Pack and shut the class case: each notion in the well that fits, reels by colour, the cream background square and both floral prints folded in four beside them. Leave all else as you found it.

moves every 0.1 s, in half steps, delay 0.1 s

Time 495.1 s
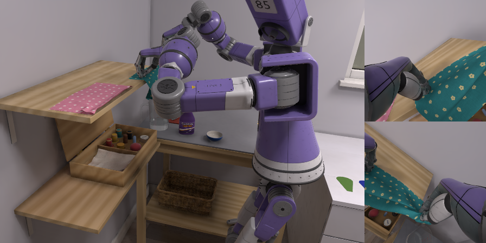C523 R489564573490599502402490517000t512538625i521549625m505552626r488542619e559561615 L468575528466594508591535479000t514451622i521447626m505449624r487453622e496571451

R510452470500488500500e486464490
R509458468500490500500e491458491
R506464471500492500500e488464490
R502472475500494498500e489470492 L498504500
R499480482e495474495
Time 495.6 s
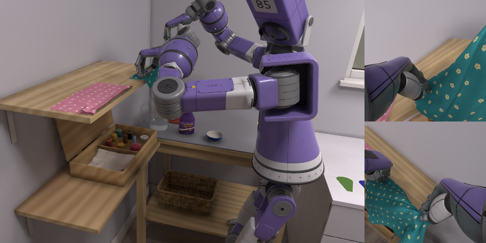C523 R492552565489599501401489508000t512538625i521549625m505552626r488542619e556552613 L468575528466594508591535479000t514451622i521447626m505449624r487453622e496571451

R498488488498498500500e502482498
R499494494 L500502500
hold
hold
hold
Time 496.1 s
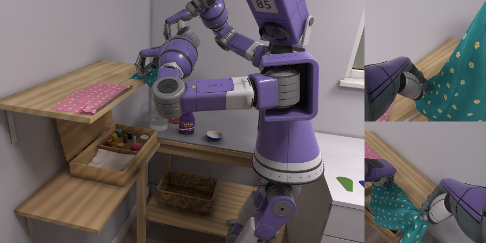C523 R492549562490599500401490506000t512538625i521549625m505552626r488542619e555548612 L468575528466594508591535479000t514451622i521447626m505449624r487453622e496571451

hold
hold
hold
hold
hold
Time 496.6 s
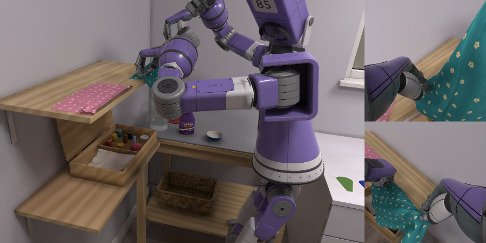C523 R492549562490599500401490506000t512538625i521549625m505552626r488542619e555548612 L468575528466594508591535479000t514451622i521447626m505449624r487453622e496571451

hold
hold
hold
hold
hold
R498500500 L498502500
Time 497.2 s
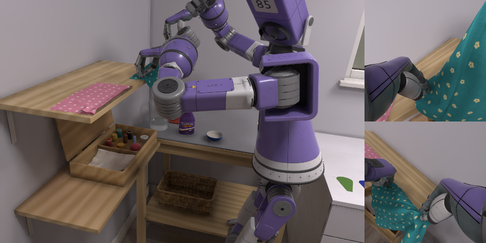C523 R492549563490599500401490506000t512538625i521549625m505552626r488542619e555548612 L468575528466594508591535479000t514451622i521447626m505449624r487453622e496571451

R492500501502500502500 L492502501
R486502504 L484502502
R481504505501502504500 L479502505
R475504506 L473502506
R469504509501502506500 L467502507
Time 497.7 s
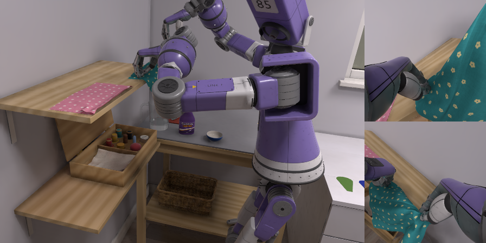C523 R490550563488599501401488506000t512538625i521549625m505552626r488542619e554549612 L465575528467594508591534479000t514451622i521447626m505450624r487453622e496571451

R465504509501504506500 L461502508
R465502509501504506500 L461502508
R465502509501504506500 L460502506
R465504509501504506500 L460502506
R465504509501504506500 L461502508
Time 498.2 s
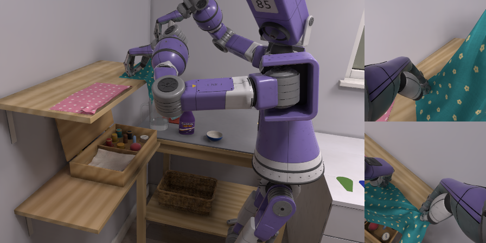C523 R481550566484599502402484509000t512538625i521549625m505552626r488542619e552550610 L456575530467594507592534479000t514451622i521447626m505450624r487453622e496570452

R465504509501504506500 L461502508
R465504509501504508500 L460500506
R467502509 L462502506
R467502509501502506500 L463502508
R467504509501504506500 L463500508
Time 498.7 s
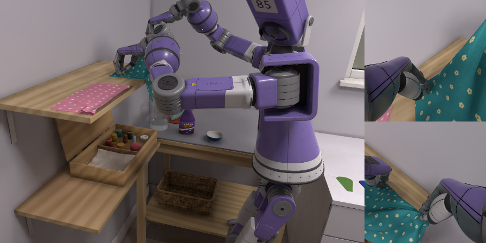C523 R471551568479598503403479512000t512538625i521549625m505552626r488542619e549551608 L446575532467594507592534479000t514451622i521447626m505450624r487453622e496569455

R465504509501506508500 L461502508
R465504509501504508500 L461502508
R465504509501504506500 L463502508
R465506509501504506500 L462502506
R465506509501504506500 L460502506
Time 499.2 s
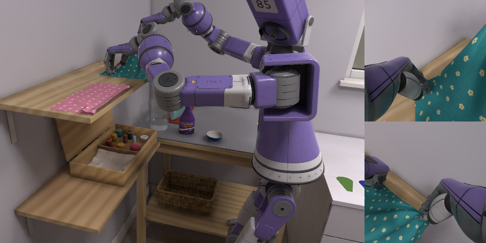C523 R462552571474596505405473515000t512538625i521549625m505552626r488542619e546553606 L437575534467594507592534478000t514451622i521447626m505450624r487453622e496568458

R465506509501504506500 L461502508
R465506511501506506500 L463502508
R465506511501506506500 L463502508
R467506509501504506500 L464502505
R473506508501504506500 L470502504
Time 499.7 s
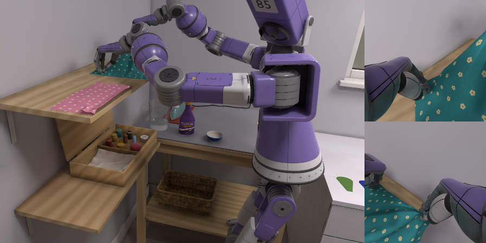C523 R453553573469595507407469519000t512538625i521549625m505552626r488542619e543554604 L427575536467594507592534479000t514451622i521447626m505450624r487453622e496566463

R479506505 L477502505
R484504504500502502500 L482502505
R490504501 L490502501
hold
R500500500500500502500 L498502500
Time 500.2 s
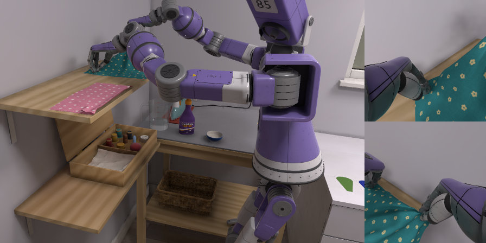C523 R448555575467594508408466521000t512538625i521549625m505552626r488542619e541555602 L422575537467594507591534479000t514451622i521447626m505450624r487453622e497564467

R500500500
hold
hold
hold
R498500502500500498500 L500496500t505474485i498520490m500507496r500499500
R499502504499498496500 L502488500499500496500t503492495i499505497m499496499r500491501
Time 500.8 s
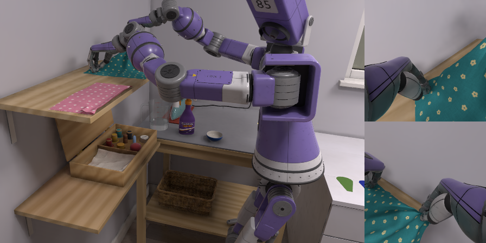C523 R448555575466594508409465521000t512538625i521549625m505552626r488542619e541555602 L421575537466594508591534479000t514451622i521447626m505450624r487453622e497564467

R497504507499494496500 L506478499499498492500t501519502i500486500m500486501r499481501
R497506508497492494500 L512472496498496488500t501530503i501476501m500481502r500474500
R495510509497492492500 L523474493497494482500t501527503i500482500m500479501
R493510509497490490500 L535480491496492476500t500518501i500488499m500487500r501489499
R493512509498490488500 L541486490495492477500t500507500i499497499r501495499
